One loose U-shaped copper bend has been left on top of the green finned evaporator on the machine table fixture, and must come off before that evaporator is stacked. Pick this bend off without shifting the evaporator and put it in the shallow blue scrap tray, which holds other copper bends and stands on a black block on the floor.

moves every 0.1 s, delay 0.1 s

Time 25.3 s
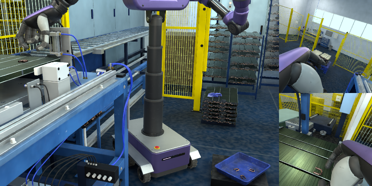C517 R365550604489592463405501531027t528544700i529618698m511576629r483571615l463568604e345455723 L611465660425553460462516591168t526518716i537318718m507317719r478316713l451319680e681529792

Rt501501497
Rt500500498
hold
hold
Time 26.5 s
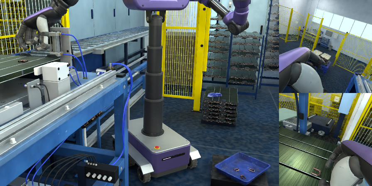C517 R364550605488593464405500533026t528545695i529619697m511576630r483570616l463568604e345456723 L611465661425552460462516591168t526518716i537318718m507317719r478316713l451319680e681529792

R486510489504500498500
R484514487505500498500
R486516489504500499500
R490516492503500500500
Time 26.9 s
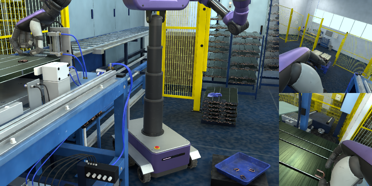C517 R358556600491596473406501533026t529545695i529619697m511576630r483570616l463568604e347461719 L611465661425552460462516591168t526518716i537318718m507317719r478316713l451319680e681529792

R493514496501500500500
R495511499
R497509501
R499506501
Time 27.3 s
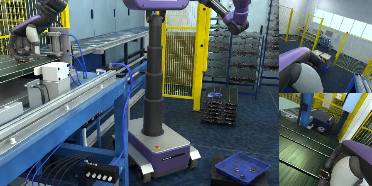C517 R355563598492597476406500533026t529545695i529619697m511576630r483570616l463568604e350465716 L611465660425552460462516591168t526518716i537318718m507317719r478316713l451319680e681529792

R500503501 L499499502
hold
Rt500500501i499500501
hold
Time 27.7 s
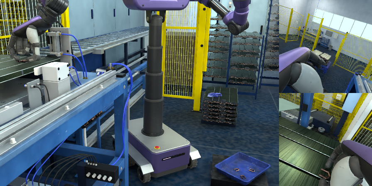C517 R355563597491596475406500533026t529545695i529619697m511576630r483570616l463568604e350465716 L611465661425552460462516591168t526518716i537318718m507317719r478316713l451319680e681529792

Rt500504501i500496501
Rt501504500
Ri501495500
Rt500506500i500495500
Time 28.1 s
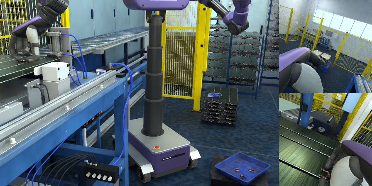C517 R355563597491596475406500533021t529549696i529616697m511576630r483570616l463568604e350465716 L611465661425552460462516591168t526518716i537318718m507317719r478316713l451319680e681529792

Rt500505500
Ri500496501
Rt500502500i500496501
Rt500502500i500496501
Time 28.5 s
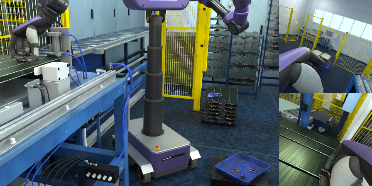C517 R355563597491596475406500533014t529554696i530611698m511576630r483570616l463568604e350466716 L611465661425552460462516591168t526518716i537318718m507317719r478316713l451319680e681529792

Rt500499500i500499500m500501500r500500499
Rt500501499i500498499m500501497r500500497l500500498
Rt501504498i501495498m500499494r500500495l501500495
Rm500499494r500500495l501501495
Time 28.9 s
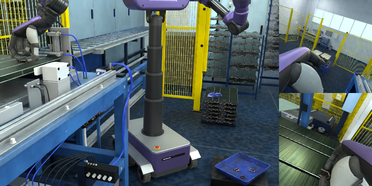C517 R355563597491596475406500533013t529554695i530610697m511576628r483570614l463568603e350466716 L611465661425552460462516591168t526518716i537318718m507317719r478316713l451319680e681529792

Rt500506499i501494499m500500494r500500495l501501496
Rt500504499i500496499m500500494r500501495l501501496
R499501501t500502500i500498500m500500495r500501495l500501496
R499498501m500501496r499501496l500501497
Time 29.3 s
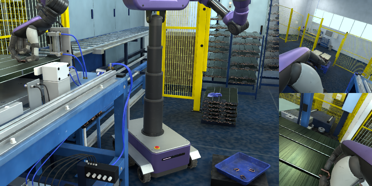C517 R356563597491596475406500533012t530554695i530609697m511576619r483570607l463570596e350466716 L611465661425552460462516591168t526518716i537318718m507317719r478316713l451319680e681529792

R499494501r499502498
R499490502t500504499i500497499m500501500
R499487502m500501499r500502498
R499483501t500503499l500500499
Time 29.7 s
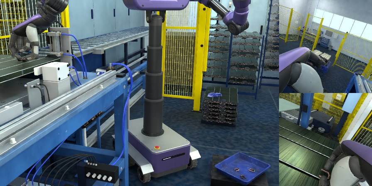C517 R356561597491596475406500533012t529555695i530609697m511577617r483572604l462571594e349465716 L611465661425552460462516591168t526518716i537318718m507317719r478316713l451319680e681529792

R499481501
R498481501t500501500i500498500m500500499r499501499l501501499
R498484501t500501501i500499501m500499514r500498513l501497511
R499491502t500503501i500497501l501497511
